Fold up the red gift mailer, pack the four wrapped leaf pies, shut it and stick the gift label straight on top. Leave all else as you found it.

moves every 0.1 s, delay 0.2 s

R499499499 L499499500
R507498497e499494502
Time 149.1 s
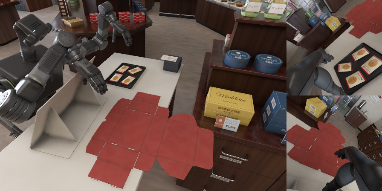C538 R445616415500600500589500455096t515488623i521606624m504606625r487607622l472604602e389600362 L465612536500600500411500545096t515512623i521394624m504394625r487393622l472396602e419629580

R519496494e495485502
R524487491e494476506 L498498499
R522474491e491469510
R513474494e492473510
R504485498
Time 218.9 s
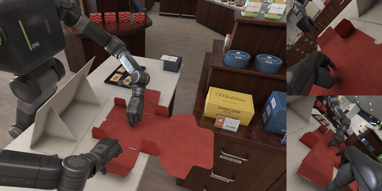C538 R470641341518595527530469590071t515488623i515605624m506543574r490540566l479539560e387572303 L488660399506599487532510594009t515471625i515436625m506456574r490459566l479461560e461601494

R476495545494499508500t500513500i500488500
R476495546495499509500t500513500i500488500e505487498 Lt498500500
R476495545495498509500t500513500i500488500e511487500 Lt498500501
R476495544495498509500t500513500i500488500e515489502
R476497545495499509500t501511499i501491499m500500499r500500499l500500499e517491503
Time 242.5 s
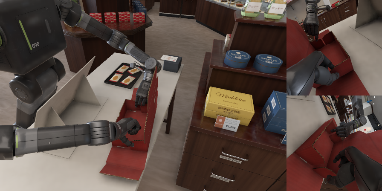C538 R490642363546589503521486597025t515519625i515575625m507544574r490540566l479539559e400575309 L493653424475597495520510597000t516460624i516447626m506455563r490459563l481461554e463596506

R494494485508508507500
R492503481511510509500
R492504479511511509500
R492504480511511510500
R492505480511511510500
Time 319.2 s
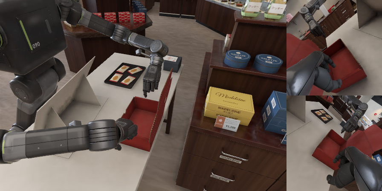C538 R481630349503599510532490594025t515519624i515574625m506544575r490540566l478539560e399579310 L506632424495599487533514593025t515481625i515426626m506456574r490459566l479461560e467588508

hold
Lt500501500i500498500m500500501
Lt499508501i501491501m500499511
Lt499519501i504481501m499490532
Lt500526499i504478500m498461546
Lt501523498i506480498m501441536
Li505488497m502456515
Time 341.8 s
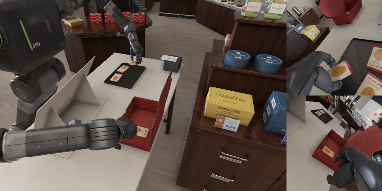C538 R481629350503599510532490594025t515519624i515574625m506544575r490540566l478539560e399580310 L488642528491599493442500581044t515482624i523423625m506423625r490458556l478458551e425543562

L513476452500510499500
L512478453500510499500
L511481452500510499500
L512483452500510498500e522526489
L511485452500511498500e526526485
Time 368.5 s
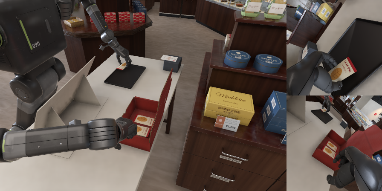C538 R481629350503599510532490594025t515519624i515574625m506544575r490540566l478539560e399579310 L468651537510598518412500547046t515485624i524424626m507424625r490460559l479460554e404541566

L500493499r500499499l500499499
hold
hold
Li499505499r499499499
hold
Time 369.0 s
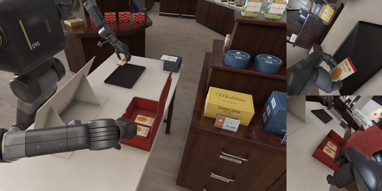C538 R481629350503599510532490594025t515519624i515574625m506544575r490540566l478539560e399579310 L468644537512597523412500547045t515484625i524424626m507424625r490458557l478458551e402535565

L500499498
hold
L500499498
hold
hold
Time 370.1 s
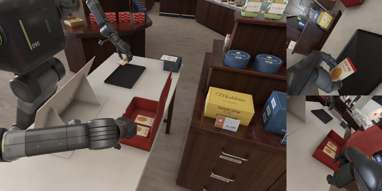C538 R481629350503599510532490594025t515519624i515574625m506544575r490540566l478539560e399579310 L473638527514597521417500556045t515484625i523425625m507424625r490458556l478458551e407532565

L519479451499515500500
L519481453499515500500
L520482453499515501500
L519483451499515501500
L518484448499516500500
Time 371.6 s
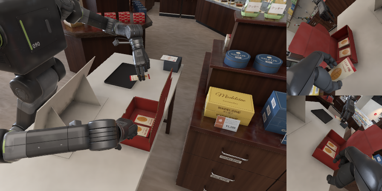C538 R481630349503599510532490594025t515519624i515574625m506544575r490540566l478539560e399579310 L499621443519598502490500600045t515484625i523425625m507424625r490458556l478458551e451586536

L507513448500517501500
L507516448500517500500
L506519448500517500500
L505520452500515500500
L502512470499509500500
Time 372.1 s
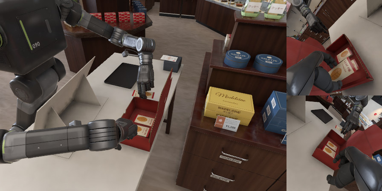C538 R481630349503599510532490594025t515519624i515574625m506544575r490540566l478539560e399579310 L503629415516599497522500598045t515484625i523425625m507424625r490458556l478458551e464592508

L500503491499503500500
hold
hold
hold
hold
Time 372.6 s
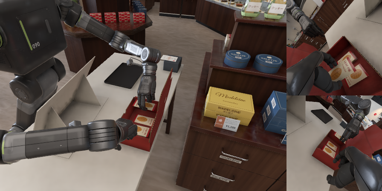C538 R481630349503599510532489594025t515519624i515574625m506544575r490540566l478539560e399579310 L504633404515599495533500594045t515484625i523425625m507424625r490458556l478458551e467593493

L500499501
L500499502
hold
hold
hold
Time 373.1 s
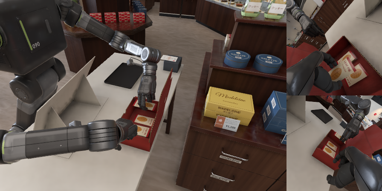C538 R481630349503599510532489594025t515519624i515574625m506544575r490540566l478539560e399579310 L504634404515599495533500594045t515484625i523425625m507424625r490458556l478458551e467593494

L502516501
L505533501500501500500
L502543502
L499543503
L497535502
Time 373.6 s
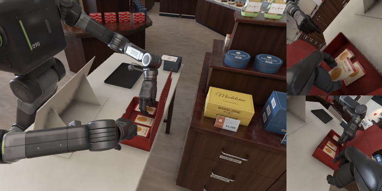C538 R481630349503599510532489594025t515519624i515574625m506544575r490540566l478539560e399579310 L506643404514599494534500594045t515484625i523425625m507424625r490458556l478458551e466595492

L498524501
L499511501
hold
hold
hold
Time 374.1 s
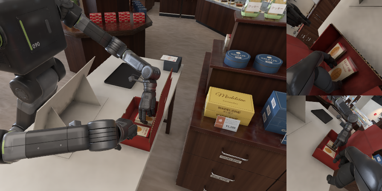C538 R481630349503599510532489594025t515519624i515574625m506544575r490540566l478539560e399579310 L505657405514599494534500594045t515484625i523425625m507424625r490458556l478458551e462601490

hold
hold
L499498501
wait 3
Rt500499501i500502501
Rt500493502i501510502m500501511
Rt500482502i502517502m499510532
Rt500475499i505521499m498539546
Rt500478496i505519497m498560535
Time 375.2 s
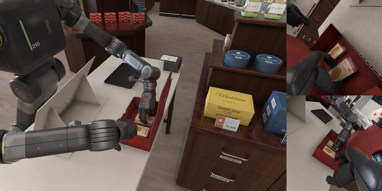C538 R481630349503599510532489594034t515514626i516582627m506544582r490540566l478539560e399579310 L505657405515599494534500594045t515484625i523425625m507424625r490458556l478458551e462601490

Rt500487497i506514497m501547516
Rm502525501
Rm502508499
Ri501500500
hold
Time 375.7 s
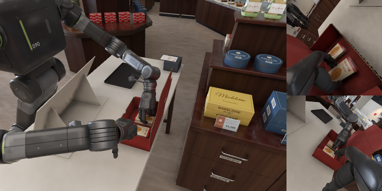C538 R481630349503599510532489594096t515488623i523606624m506604625r490540566l478539560e399579310 L505657405515599494534500594045t515484625i523425625m507424625r490458556l478458551e462601490

Rt500505501i500494501m500493500 Lt501495500i500502500m499502500
Rt500511501i500489501m500487500 Lt501500500i500501500m500501500
Rt500512501i500486501m500487500 Lt500501500i500499500m500499500
Rt500513500i500488500m500488500 Lt499501500i500498500m500498500
Rt500512500i500488500m500488500 Lt499501500i500498500m500497500
Rt500512500i500489500m500488500 Lt500502500i500497500m500497500
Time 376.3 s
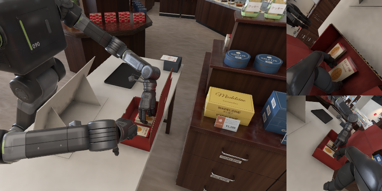C538 R481630349503599510532489594077t515500624i524592626m506593625r490540566l478539560e399579310 L505657405515599494534500594048t515486625i523423626m506423625r490458556l478458551e462601490

Rt500512500i500488500m500488500 Lt500506500i500494500m500494500r500500503l500501501
Rt500504500i500498500m500498500 Lt500504500r500501504l501503503
Rt501518497i499492499m500492498r500500498l501501498 Lr501503504l501502505
Rt500501500i500497500m500497500r500500499l501500500 Lr500501505l500501503
Rt500502500m500498500 Ll500500502
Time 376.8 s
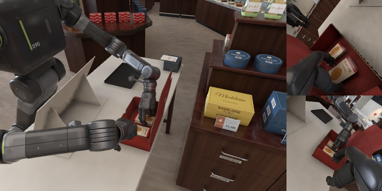C538 R481630349503599510532489594047t515516624i524578626m506578625r490540566l478539560e399579310 L505657405515599494534500594060t515491625i523417626m506416625r490459559l479461554e462601490

Rt499496501m500501501r500500501l500500501 Lr500499503l500500502
Lt500499500r500500502
L499498500r500500502l501500502
L499493500
L499485501r500500501l500500502
L500476502l500500501
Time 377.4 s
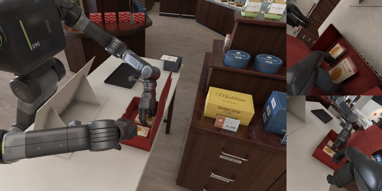C538 R481630349503599510532489594040t515520624i524575626m506575625r490540566l479539560e399579310 L505657405515599494534500594060t515491625i523416626m506416625r490459565l478461558e462601490

L500469501
L499466501
L499464500
L497465504499496501500
L494464511496490503500
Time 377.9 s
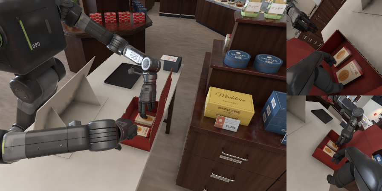C538 R481630349503599510532489594040t515519624i524575626m506575625r490540566l479539560e399579310 L505644405515599494534500594060t515491625i523416626m506416625r490459566l479461559e465597492

L493466516493485505500e496496529
L494467517492484506500
L496468515492484506500
L498470512492484506500
L500470510492485506500
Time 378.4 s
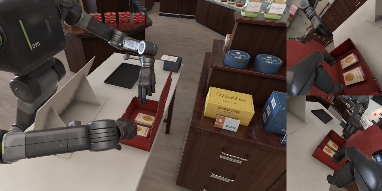C538 R481630349503599510532489594040t515519624i524575626m506575625r490540566l479539560e399579310 L503626410511599489516510598060t515491625i523416626m506416625r490459566l479461559e465594503

L502471509492485506500
L504473509492485507500
L506475508491485507500
L508476507491485507500
L510477506492485507500
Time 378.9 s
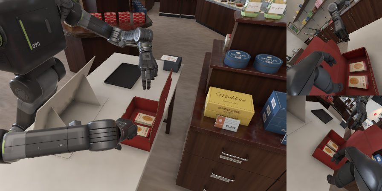C538 R481630349503599510532489594040t515519624i524575626m506575625r490540566l479539560e399579310 L503611415504597476485524596060t515491625i523416626m506416625r490459566l479461559e462593512

L512477506492485507500
L512478505492485508500
L513480504492486508500
L516481503492486508500
R502503511 L517482502492485508500
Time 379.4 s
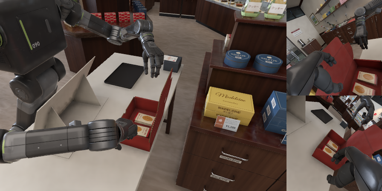C538 R481630349503599510532489594040t515519624i524575626m506575625r490540566l479539560e399579310 L509599417499593462456533583060t515491625i523416626m506416625r490459566l479461559e460593516

R507511530 L518483501492485508500
R511517544499501501500 L520484500492486508500
R511518549 L522484499492486509500
R508519538 L523485497492486509500
R502523519 L523485497493485509500
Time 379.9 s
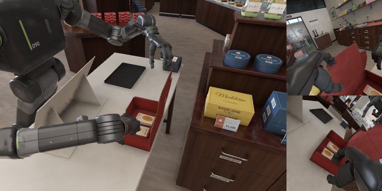C538 R484634360502599510533490594040t515519624i524574626m506575625r490540566l479539560e403583314 L519589417497586449431535563060t515491625i523416626m506416625r490459566l479461559e462593513

R499526504 L523486495493485509500
R498527499 L523487494493486509500
R498521500 L516497492495489507500
R498510501 L504512491
L495525489
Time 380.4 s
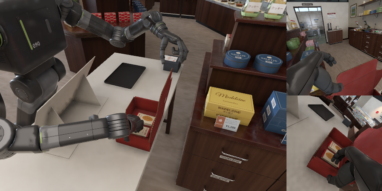C538 R486647370502600509533491594040t515519624i524574626m506575625r490540566l479539560e407589321 L532582414497577437412528538060t515491625i523416626m506416625r490459566l479461559e466592505

L492528488
L492522490
L496510495
hold
L499499501
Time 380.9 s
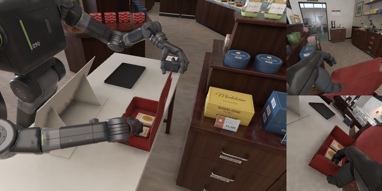C538 R486650370502600509533490594040t515519624i524574626m506575625r490540566l479539560e407591321 L531593409498576435409525533060t515491625i523416626m506416625r490459566l479461559e463597501

hold
Rt500505500i500495500m500495500 Lt500496500i500504500m500505500
hold
Rt500505500i500494500m500495500 Li500505500m500505500
Rt500504500i500494500m500495500 Lt500496500i500505500m500505500
Rt500504500i500494500m500495500 Lt500496500i500505500m500505500
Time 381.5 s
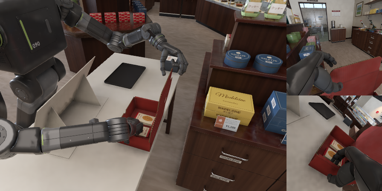C538 R486650370502600509533490594033t515523624i524571626m506571625r490540566l479539560e407591321 L531593408498576435409526533054t515488625i523419626m506419625r490459566l479461559e463597501

Rt500504500i500494500m500495500 Lt500496500i500505500m500505500
Rt500504500i500494500m500495500 Lt500496500i500506500m500505500
Rt500504500i500494500m500495500 Lt500495500i500506500m500505500
Rt500504500i500494500m500495500 Lt500495500i500506500m500505500
Rt500505500i500494500m500495500 Lt500494500i500506500m500505500
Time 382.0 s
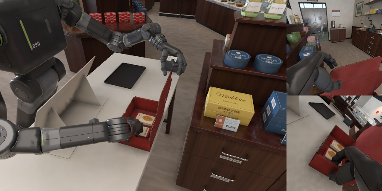C538 R486650370502600509533490594019t515529624i524561626m506563625r490540566l479539560e407591321 L531593408498576435409526533040t515482625i523427626m506427625r490459566l479461559e463597501

Rt500505500i500494500m500495500 Lt500494500i500506500m500505500
Rt500499500i500494500m500495500 Lt500494500i500506500m500505500
Ri500498499m500495500 Lt500494500i500506500m500505500
Rm500495500 Lt500494500i500506500m500505500
Rt502521493i497490496m500494496r500500499l500500499 Lt500494500i500506500m500505500
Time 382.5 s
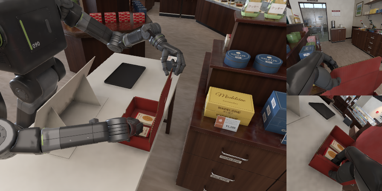C538 R486650370502600509533490594008t515532625i524554627m506556625r490540566l479539560e407591321 L531593408498576435409526533023t515474625i523437626m506435625r490459566l479461559e463597501

Rt504537484i495482493m499488492r500500497l500500497 Lt500494500i500506500m500505500
Rt506546474i494477489m498482487l501500497 Lt500494500i500507500m500505500
Rt506544475r500500497 Lt500493500m500505500
Ri491476488r500500497l501501497 Lt500498499m500505500
Ri493475487m498481488 Lt500495498i499505498m500501499
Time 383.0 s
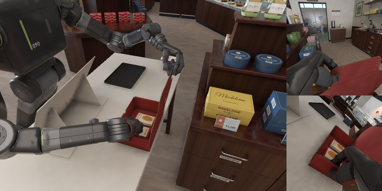C538 R486650370502600509533490594003t516534624i526552626m506553625r490540564l479539557e407591321 L531593408498576435409526533006t515465625i524446626m506443626r490459566l479461559e463597501

Rr500500497l500500498 Lt502479492i497513495m499507496r500500499l500500499
Rr500501497l500500498 Lt504463482i495519491m499513491r500500497l501500497
Lt506455473i492525488m499517489
L499498501499500500500t506457474i492525487r500500497l501499497
Rr500501498l500501498 Li493526486r500500497
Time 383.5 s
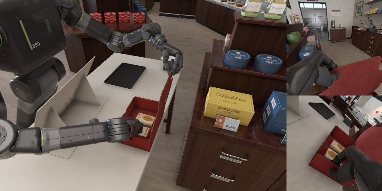C538 R486650370502600509533490594003t515535624i524552626m506553625r490540559l479540554e407591321 L531594408498576436409525533000t515462624i524448626m505450623r490459564l479461558e463597501

Li492525487l500500498
R499499500 Lr500500497l500500498
Rr499501499l500501499
R499501500 Lr500499497l500499498
R499503500
R498505500
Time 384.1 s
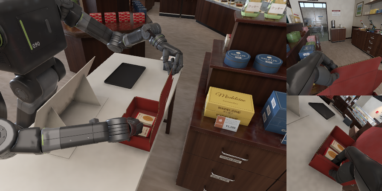C538 R486650370502600509533490594003t515535624i524552626m506553625r490542556l478541551e407591321 L531593408498576435409525533000t516461624i524448626m505450623r490460559l479460554e462598501

R498508499 Lr500499498l500499499
R498509499 L500498500
hold
hold
hold
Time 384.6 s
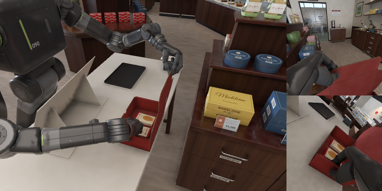C538 R486650370503599510533490594003t515535624i524552626m506553625r490542556l478542551e407591322 L531593408498576435409525533000t516461624i524448626m505450623r490458556l478459551e462598501

hold
L501498500
hold
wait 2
L492499503498500493500
L484501506496500487500
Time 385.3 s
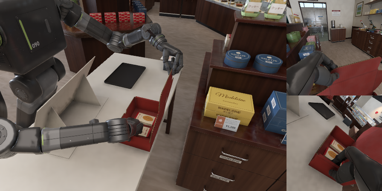C538 R486650370503599510533490594003t515535624i524552626m506553625r490542556l478542551e407591322 L531593408498576435409525533000t516461624i524448626m505450623r490458556l478459551e463597501

L479501508494500484500
L479502507494500484500
L481505506495500484500
L483507505495500484500t505458475i492526486m499514491r499499500
L483510505495500484500
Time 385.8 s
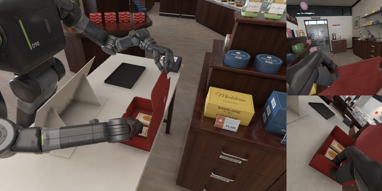C538 R486650370503599510533490594003t515535624i524552626m506553625r490542556l478542551e407591322 L523594411515569429417548529000t516461624i524448626m505450623r490458556l478459551e453605508

L483512505495500484500
L484513505495500485500
L485514504495500485500
L490515502495500485500
L496515500496500486500t504460476
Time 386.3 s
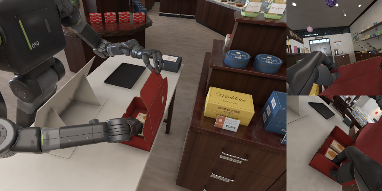C538 R486650370503599510533490594003t515535624i524552626m506553625r490542556l478542551e407591322 L515596415533554422435573523000t516460624i524448626m507450623r490457556l478458551e438613514

L500516498496500487500
L501516498496500488500
L501517498497500488500
L501517498497500487500
L502517498496500487500m498517490
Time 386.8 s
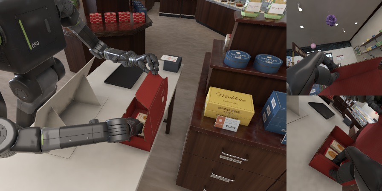C538 R486650370503599510533490594003t515535624i524552626m506553625r490542556l478542551e407591322 L512599415545535418457589514000t516460624i524448626m507449623r490457556l478458551e432616516

L504518498496500486500
L505518498496500486500
L505517498496500486500
L505516498496500487500m499518489
L506515498496500487500
